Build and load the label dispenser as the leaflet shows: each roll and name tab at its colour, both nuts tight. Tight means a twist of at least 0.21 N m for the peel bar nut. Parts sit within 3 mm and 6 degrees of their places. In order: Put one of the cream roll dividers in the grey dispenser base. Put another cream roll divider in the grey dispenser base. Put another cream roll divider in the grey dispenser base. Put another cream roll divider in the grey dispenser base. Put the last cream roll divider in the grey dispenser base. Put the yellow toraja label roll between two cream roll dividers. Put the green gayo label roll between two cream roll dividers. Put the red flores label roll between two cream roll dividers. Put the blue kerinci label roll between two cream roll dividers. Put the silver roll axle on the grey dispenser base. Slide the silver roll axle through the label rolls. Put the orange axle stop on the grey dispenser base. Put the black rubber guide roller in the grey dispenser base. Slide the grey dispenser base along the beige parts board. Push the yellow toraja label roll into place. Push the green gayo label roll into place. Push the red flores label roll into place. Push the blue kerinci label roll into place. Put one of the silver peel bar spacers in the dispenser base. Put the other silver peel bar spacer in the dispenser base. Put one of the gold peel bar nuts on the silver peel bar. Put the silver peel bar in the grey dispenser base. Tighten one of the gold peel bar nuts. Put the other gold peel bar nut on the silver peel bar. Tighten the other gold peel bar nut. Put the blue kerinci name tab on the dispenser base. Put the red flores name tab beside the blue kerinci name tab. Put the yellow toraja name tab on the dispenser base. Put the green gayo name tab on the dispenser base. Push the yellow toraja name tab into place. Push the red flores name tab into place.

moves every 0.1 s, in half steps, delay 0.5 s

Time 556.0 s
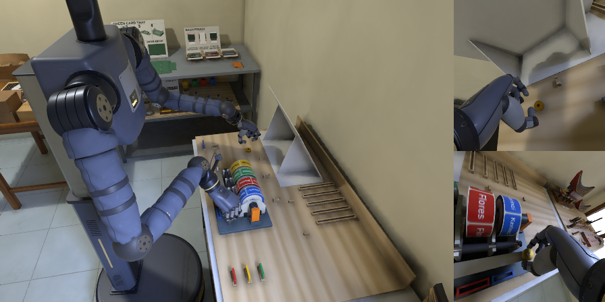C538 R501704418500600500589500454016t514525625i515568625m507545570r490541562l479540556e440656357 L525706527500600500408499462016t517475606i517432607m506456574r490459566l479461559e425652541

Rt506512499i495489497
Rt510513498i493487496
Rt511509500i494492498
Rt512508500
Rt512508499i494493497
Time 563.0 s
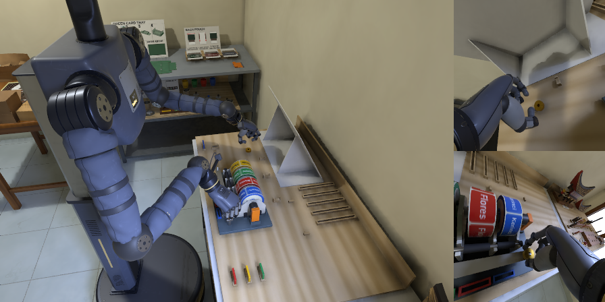C538 R501705418500600501589500454006t505531625i525561625m507545570r490541562l479540556e440656358 L525707527500600500408499462016t517475606i517432607m506456574r490459566l479461559e425652541

Rt506496500i498505500
Rt505496500i499506500
Rt500497500i504504500
Rt491501500i509500500
Rt486505500i514495500
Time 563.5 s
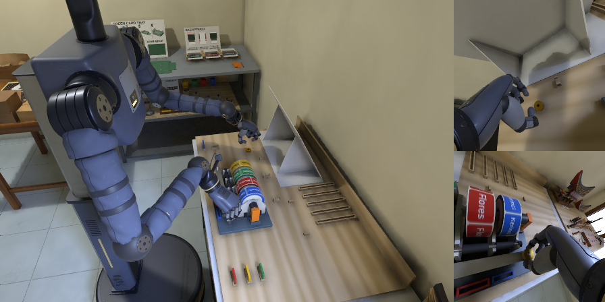C538 R501705418500600501589500454011t509528625i516564625m507545570r490541562l479540556e440656357 L526706527500600500408499462016t517475606i517432607m506456574r490459566l479461559e425652541

Rt486508500i513492500
Rt493509500i507492500
Rt502511499i499490498
Rt509513499i494488497
Rt510512498i493488496
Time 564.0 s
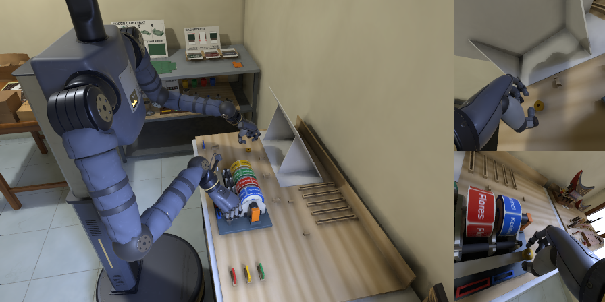C538 R501705418500600501589500454017t508525625i522569626m507545570r490541562l479540556e440656357 L525706527500600500408499462016t517475606i517432607m506456574r490459566l479461559e425652541

Rt512508500i495492498
Rt512507499i495493497
Rt513507499i494493497
Rt514508498i494493496
Rt512510497i493493496
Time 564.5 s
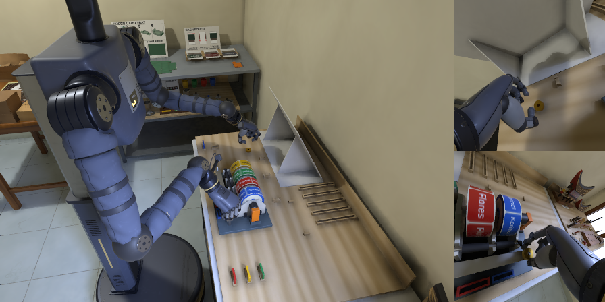C538 R501705418500600501589500454002t500535625i529558625m507545570r490541562l479540556e440656358 L525706527500600500408500462016t517475606i517432607m506456574r490459566l479461559e425652541

R500500496498502501500t512511497i494492497
Rt512511497i494491497
Ri495490497
hold
Rt506508498i498493498
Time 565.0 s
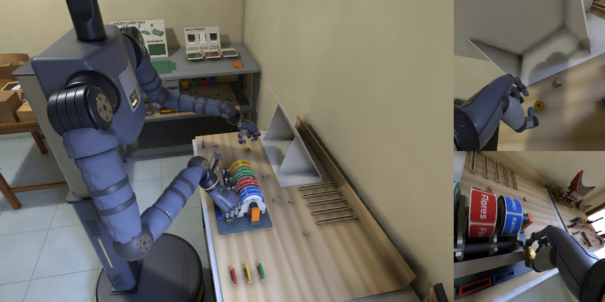C538 R501705418500600501589500454006t506531625i525560625m507545570r490541562l479540556e440656358 L525707527500600500408499462016t517475606i517432607m506456574r490459566l479461559e425652541

Rt506500499i499502499
Rt506495500i499507500
hold
hold
Ri500501500
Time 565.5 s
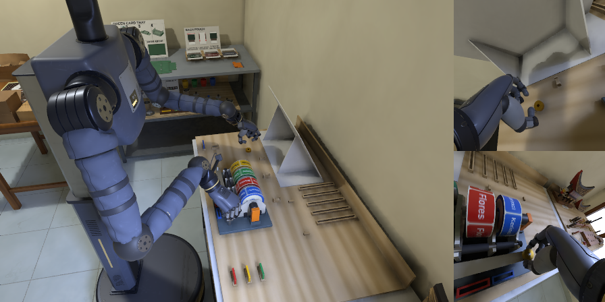C538 R501705418500600500589500453011t509528625i516564625m507545570r490541562l479540556e440656358 L526706527500600500408499462016t517475606i517432607m506456574r490459566l479461559e425652541

hold
hold
Rm500500502r500500502l500500501
Rm499499504r500499504l500499503
hold
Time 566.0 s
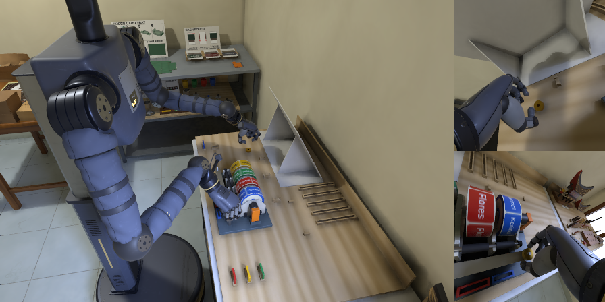C538 R501705418500600500588500453019t515524625i515571625m507545570r490541562l479540556e440656358 L525706527500600500408499462016t517475606i517432607m506456574r490459566l479461559e425652541

R500498500l500499502
R499496498m500500501
R501496497
hold
hold
hold
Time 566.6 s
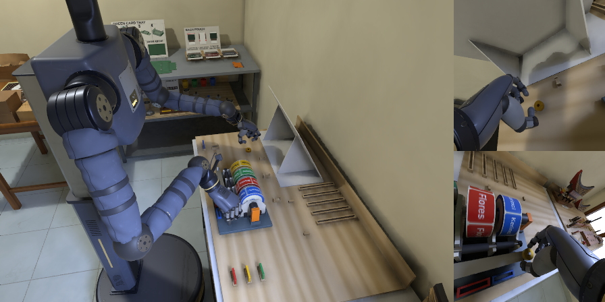C538 R501705418500600500588500453019t515523625i515571625m506544574r490540566l479539559e440656358 L525706527500600500408499462016t517475606i517432607m506456574r490459566l479461559e425652541

Rt500506499i500496500
hold
Rt500506500i500496500
Rt500499500i500496500
Rt500499500i500496500
Rt500502500i499500500
Rt500508499i500497499m500500499r500500499
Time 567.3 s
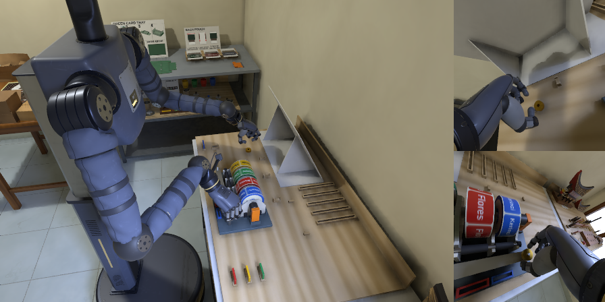C538 R501704418500600500588500453016t515525624i515569625m506543574r490540566l479539559e440656358 L525706527500600500408499462016t517475606i517432607m506456574r490459566l479461559e425652541

Rt501512497i501493498m500500497r500500497l500500498
Rt501512497i502491498l501500497
Rt501512497i502490497m500500497r500500497
Rm500500497r500500497l501501497
Rm500500497r500500497
Rm500500497r500500497l500500498
Rt500508498i500494499m500500497r500500497l500500498
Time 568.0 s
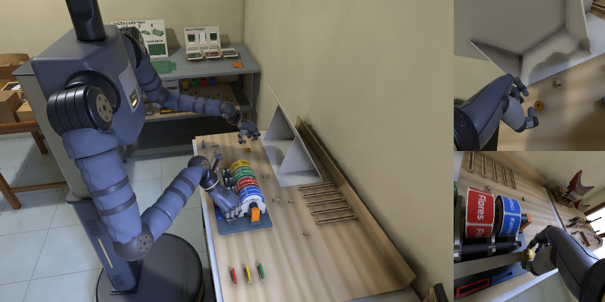C538 R501704418500600500588500453012t515527624i515566625m506544572r490540564l479539558e440656358 L525706527500600500408499462016t517475606i517432607m506456574r490459566l479461559e425652541

Rt500506499i500496500m500500497r500501498
Rl500501499
Rr499502500
Rm500500501
hold
hold
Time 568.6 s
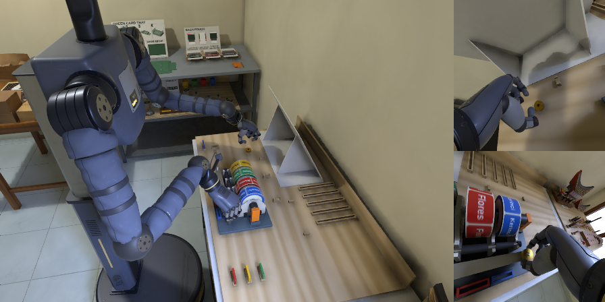C538 R501704418500600500588500453012t515527625i516565625m506544567r491540559l479540554e440656358 L525706527500600500408499462016t517475606i517432607m506456574r490459566l479461559e425652541

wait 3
Rt501506499i501494499m500500501r500500501l500500501
Rt500496500i500504500m500500502r500500502l500500502
Rt498495500i502505500m500500503r500499503
Rt492497500i507503500m500500503l501499502
Rt486502500i513498500m500500503r500500502l501499502
Rt484507500i514493500r500500502
Rt490509500i510492500m500500502
Rt499510500i502491499l500500501
Rt507512499i495489497r500500501
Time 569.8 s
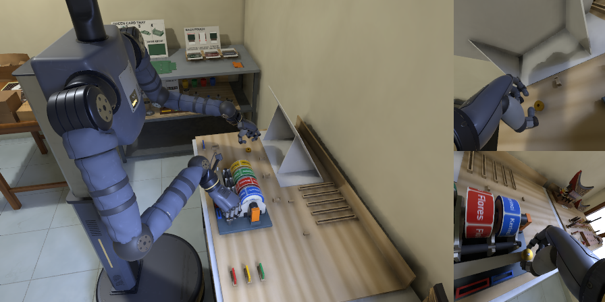C538 R501704417500600500588500453017t515524625i516568626m506544568r490542561l479541555e440656358 L525706527500600500408499462016t517475606i517432607m506456574r490459566l479461559e425652541

Rt510513499i492487497m500500501l500500501
Rt511508500i494492498r500500501
Rt511507500
Rt512507499i495493497r500500501
Rt513507498i494493496
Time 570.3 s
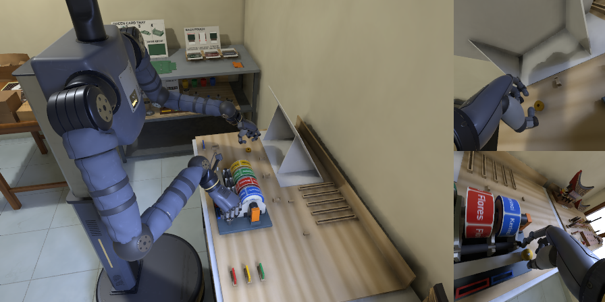C538 R501704417500600500588500453006t498531625i532561626m506543572r490541563l479540557e440656358 L525706527500600500408499462016t517475606i517432607m506456574r490459566l479461559e425652541

Rt513509497i493493496m500501501l500500501
Rt512510497i493493497
Rt512511497i493492497
Rt511512497i494491497
Rt511512497
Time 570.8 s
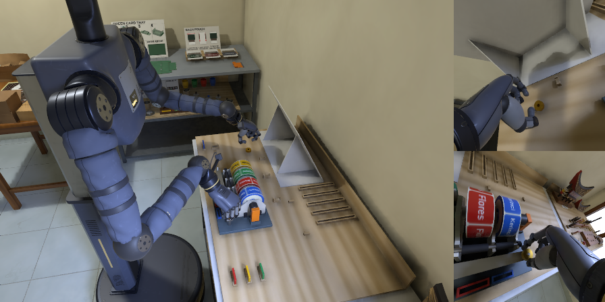C538 R501704418500600500588500453004t502531625i528558626m506543573r490541564l479540558e440656358 L525706527500600500408499462016t517475606i517432607m506456574r490459566l479461559e425652541

Rt508498500i497503500
Rt507495500i498506500
Rt506495500i499506500
Rt497497500i503504500
Rt488501500i511500500
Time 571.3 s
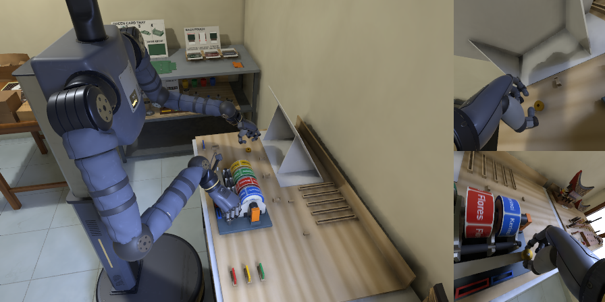C538 R501704417500600500588500453010t510528625i518563626m506544574r490541565l479539559e440656358 L525706527500600500408499462016t517475606i517432607m506456574r490459566l479461559e425652541

Rt483506500i516495500
Rt485509500i515492500
Rt494510500i506491500
Rt503511499i497489498
Rt510513499i492487497
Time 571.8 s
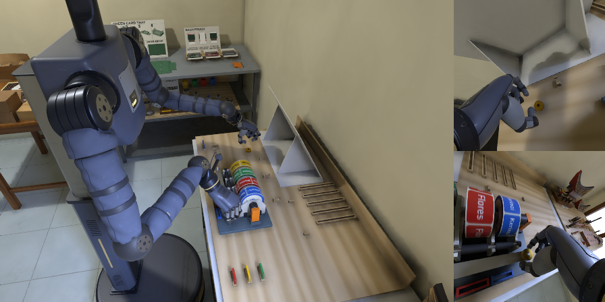C538 R501704417500600500588500453019t516522625i516569626m506544574r490541565l479539559e440656358 L525706527500600500408500462016t517475606i517432607m506456574r490459566l479461559e425652541

Rt512508500
Rt511507500i495493498
Rt512507499i495493497
Rt513507499i494493497
Rt514507498i493493496
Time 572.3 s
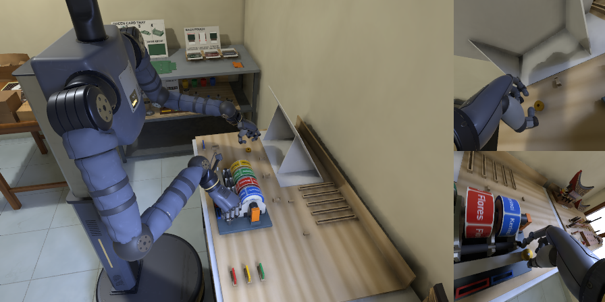C538 R501704417500600500588500453004t499532625i531559626m506544574r490541565l479539559e440656358 L525706527500600500408499462016t517475606i517432607m506456574r490459566l479461559e425652541

Rt512509497i492493496
Rt512510496i493492496
Ri494491497
Rt511513496
Rt507499500i496503500
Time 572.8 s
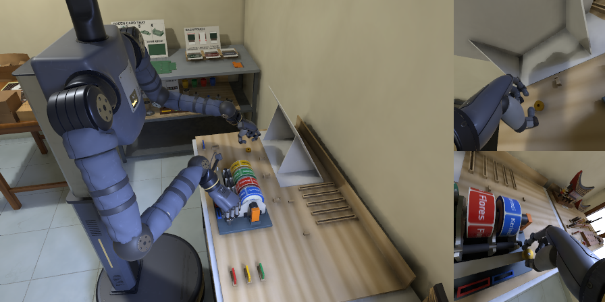C538 R501704418500600500589500453006t505530625i527559626m506544574r490541565l479539559e440656358 L525706527500600500408499462016t517475606i517432607m506456574r490459566l479461559e425652541

Rt506497500i497505500
Rt506495500i498507500
Rt500497500i501504500
Rt491499500i508501500
Rt484504500i514496500
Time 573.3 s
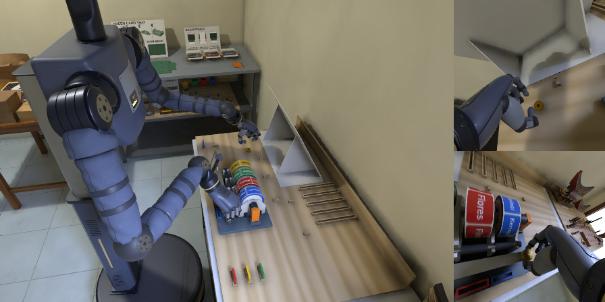C538 R501704417500600500588500453011t511527624i517563626m506544574r490541565l479539559e440656358 L525706527500600500408499462016t517475606i517432607m506456574r490459566l479461559e425652541

Rt483508500i516493500
Rt490509500i510492500
Rt500510500i501490499
Rt508512499i494488497
Rt510512499i492487496
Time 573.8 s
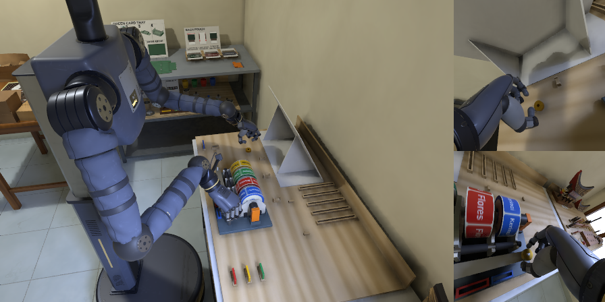C538 R501704417500600500588500453019t511523625i520569626m506544574r490541565l479539559e440656358 L525706527500600500408499462016t517475606i517432607m506456574r490459566l479461559e425652541

Rt511507500i494492498
Rt511506500i494493498
Rt512507499i494493497
Rt514507498i494493496
Rt513509497i494493496
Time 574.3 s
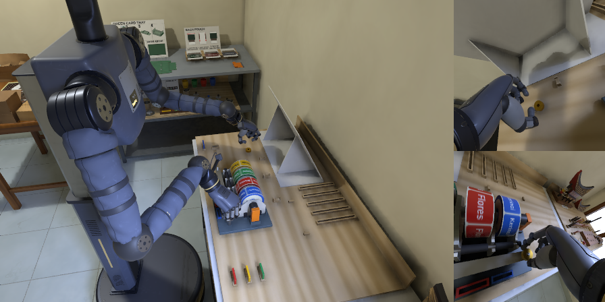C538 R501704417500600500588500453002t500534625i530557625m506544574r490541565l479539559e440656358 L525706527500600500408499462016t517475606i517432607m506456574r490459566l479461559e425652541

Rt512510497i493493497
R500500494t512511497i493492497
Ri495491497
Rt510513496
Rt506498500i497504500
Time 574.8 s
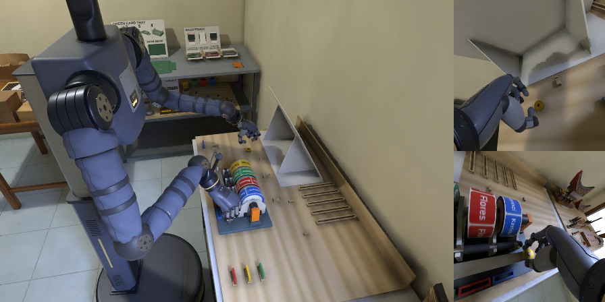C538 R501704418500600500589500454007t506530625i525560625m506544574r490541565l479539559e440656358 L525707527500600500408499462016t517475606i517432607m506456574r490459566l479461559e425652541

Rt506495500i497507500
Rt505495500
Rt496497500i505503500
Rt487502500i512499500
Rt483507500i517494500
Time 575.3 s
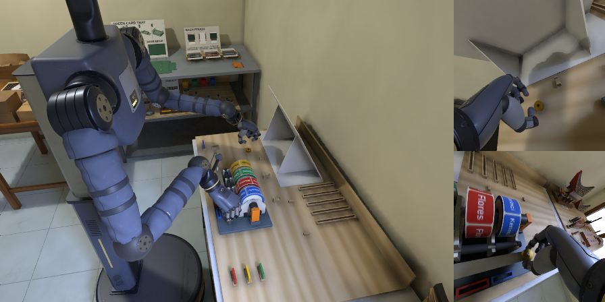C538 R501704418500600500589500453011t511527625i517563625m506544574r490541565l479539559e440656358 L525706527500600500408499462016t517475606i517432607m506456574r490459566l479461559e425652541

Rt487509500i513492500
Rt496510500i505491500
Rt505512499i496489498
Rt510513499i492487497
Rt511508500
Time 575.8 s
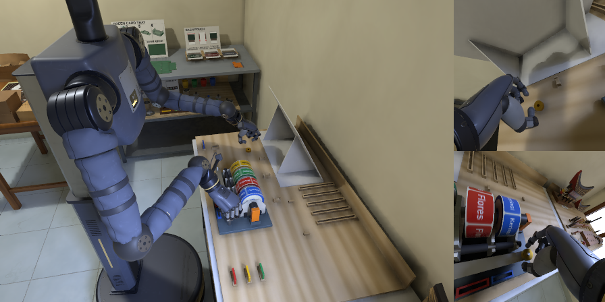C538 R501704417500600500588500453018t507523625i523569626m506544574r490541565l479539559e440656358 L525706527500600500408499462016t517475606i517432607m506456574r490459566l479461559e425652541

Rt511506500i495492498
Rt511506499i494493497
Rt512507498i493493496
Rt513508498i493493496
Rt512509497i493493496
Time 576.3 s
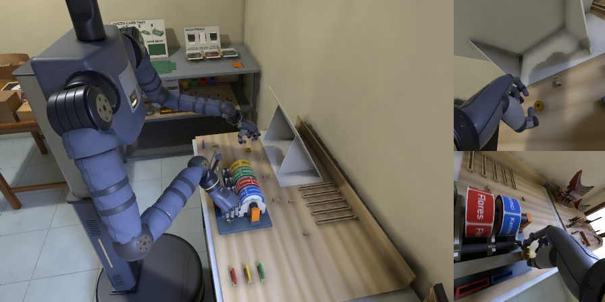C538 R501704418500600500588500453002t500534625i529558625m506544574r490541565l479539559e440656358 L525706527500600500408500462016t517475606i517432607m506456574r490459566l479461559e425652541

Rt512510497i493492497
Rt512511497i494491497
hold
Rt506499500i497503500
Rt506496500i497506500
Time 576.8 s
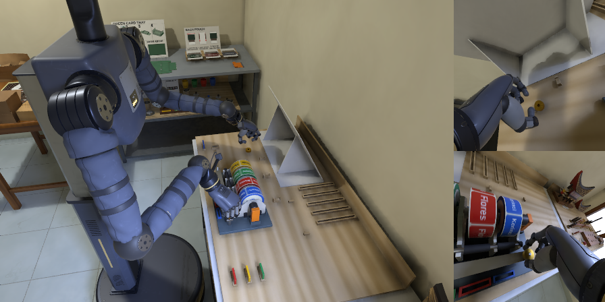C538 R501704418500600500589500454008t506530625i524560625m506544574r490541565l479539559e440656358 L525707527500600500408499462016t517475606i517432607m506456574r490459566l479461559e425652541

Rt506495500i498506500
Rt499497500i502504500
Rt490500500i510500500
Rt483505500i515496500
Rt484508500i515492500
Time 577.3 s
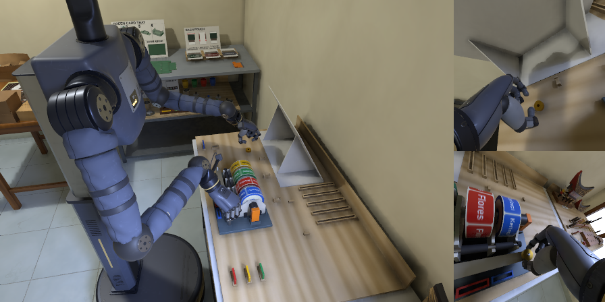C538 R501704417500600500588500453014t512526625i516565626m506544574r490541565l479539559e440656358 L526707527500600500408499462016t517475606i517432607m506456574r490459566l479461559e425652541

Rt492509500i508492500
Rt502511500i499490499
Rt509513499i493487497
Rt510512498i493487496
Rt511507499i495492497
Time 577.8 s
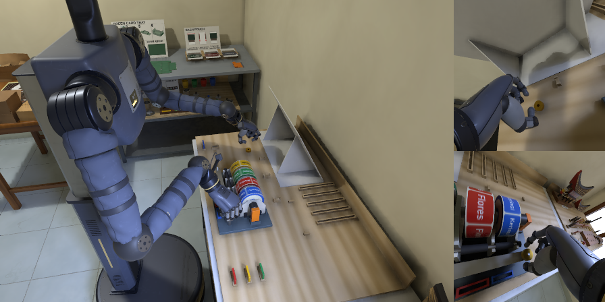C538 R501704418500600500588500453016t503525625i527567626m506544574r490541565l479539559e440656358 L525706527500600500408499462016t517475606i517432607m506456574r490459566l479461559e425652541

Rt511506499i494493497
Rt512506499
Rt513507499i493493497
Rt515507498i493493496
Rt516508498i493492496
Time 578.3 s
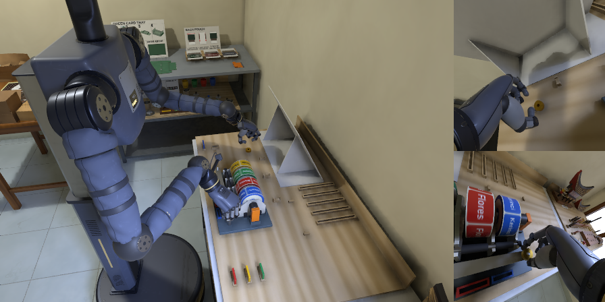C538 R501704418500600500588500453002t500534625i529557625m506544574r490541565l479539559e440656358 L525706527500600500408499462016t517475606i517432607m506456574r490459566l479461559e425652541

Rt516509498i494491497
hold
Rt515510498
Rt511494501i498506500
Rt510491501i498509500
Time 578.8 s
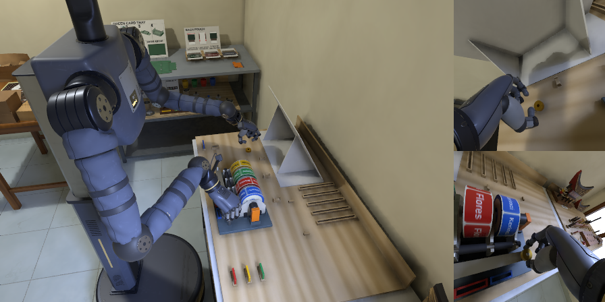C538 R501704417500600500588500453006t503532624i522561625m506544574r490541565l479539559e440656357 L525706527500600500408499462016t517475606i517432607m506456574r490459566l479461559e425652541

Rt507492501i499508500
Rt495497500i506503500
Rt486502500i513497500
Rt483507500i516493500
Rt488509500i511492500
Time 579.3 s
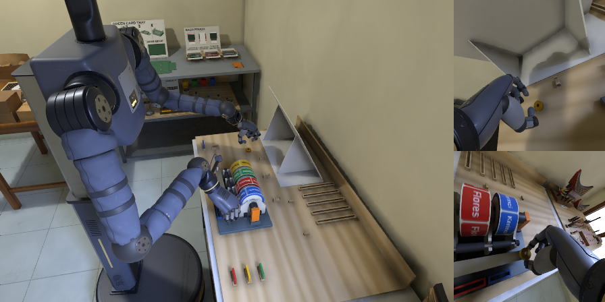C538 R501704416500600500588500453012t512527625i516564625m506544574r490541565l479539559e440656357 L525706526500600500408500462016t517475606i517432607m506456574r490459566l479461559e425652541

Rt498510500i503491500
Rt507512499i496488498
Rt510513499i492487497
Rt511508499i494492497
hold
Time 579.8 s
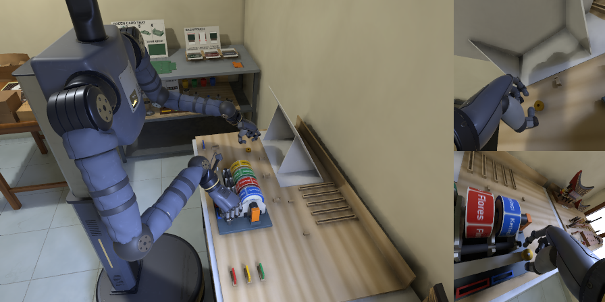C538 R501704417500600500588500453013t500526625i530565626m506544574r490541565l479539559e440656358 L525706527500600500408500462016t517475606i517432607m506456574r490459566l479461559e425652541

Rt512506499i495493497
Rt513507499i494494497
Rt514508498i493494497
Rt512509497i492493497
Rt512510497i493492497
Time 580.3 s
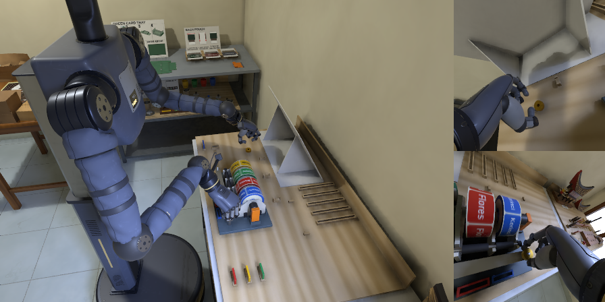C538 R501704418500600500588500453002t500533625i528558626m506544574r490541565l479539559e440656358 L525706527500600500408499462016t517475606i517432607m506456574r490459566l479461559e425652541

Rt511511497i494491497
Rt507511497i497491497
Rt500497500i497505500
Rt499493500i498508500
Rt497493500
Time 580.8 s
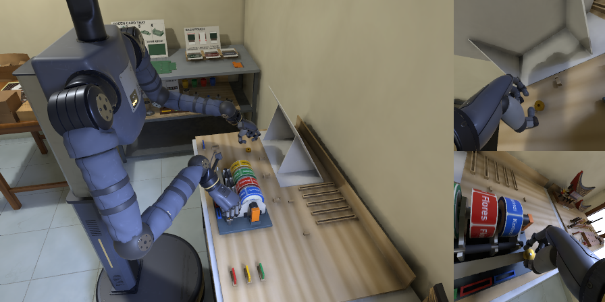C538 R501704419500600501589500454009t509529625i522561626m506544574r490541565l479539559e440656358 L525707527500600499408499462016t517475606i517432607m506456574r490459566l479461559e425652541

Rt493496500i503504500
Rt487500500i511500500
Rt483506500i516495500
Rt485508500i514492500
Rt494510500i506491500
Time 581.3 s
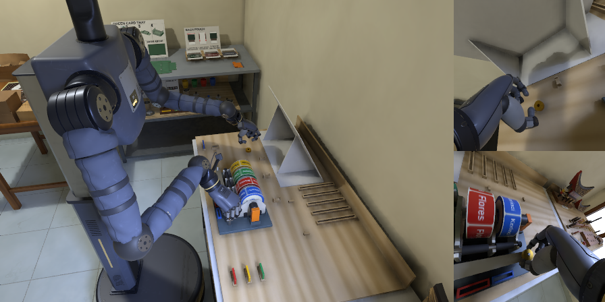C538 R501704418500600500588500453016t518525625i515567626m506544574r490541565l479539559e440656358 L525706527500600500408499462016t517475606i517432607m506456574r490459566l479461559e425652541

Rt503512499i497489498
Rt510513499i493487497
Rt511508500i493490497
Rt511507500
Rt511506499i494493497
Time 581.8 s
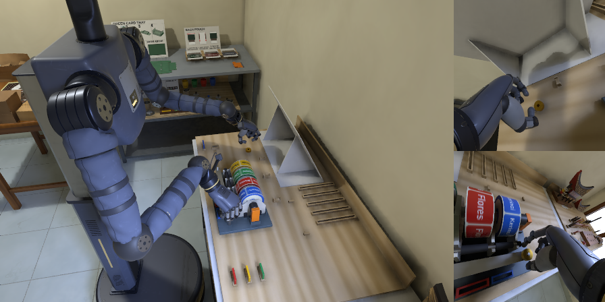C538 R501704417500600500588500453011t498528625i532564626m506544574r490541565l479539559e440656358 L525706527500600500408499462016t517475606i517432607m506456574r490459566l479461559e425652541

Rt512507499i494493497
Rt514507498i493493496
Rt513509497i493493496
Rt512510497i493492497
Rt512511497i494491497
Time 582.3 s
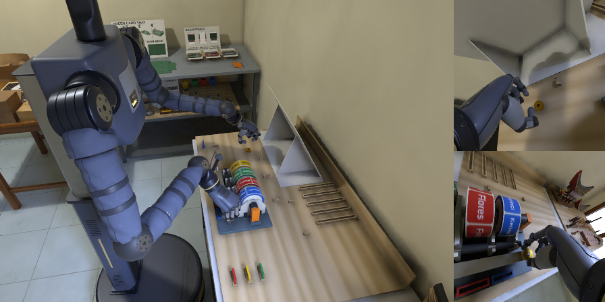C538 R501704418500600500588500453003t501533625i528558626m506544574r490541565l479539559e440656358 L525706527500600500408499462016t517475606i517432607m506456574r490459566l479461559e425652541

Ri496490497
Rt506499500i496503500
Rt506497500i498505500
Rt505495500i498506500
Rt500497500i501504500
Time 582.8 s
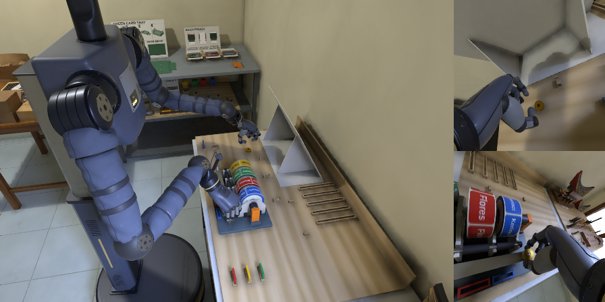C538 R501704418500600500588500453010t510528625i519562626m506544574r490541565l479539559e440656358 L525707527500600500408499462016t517475606i517432607m506456574r490459566l479461559e425652541

Rt491499500i508501500
Rt484504500i514497500
Rt483508500i516493500
Rt490509500i510492500
Rt500510500i501490499
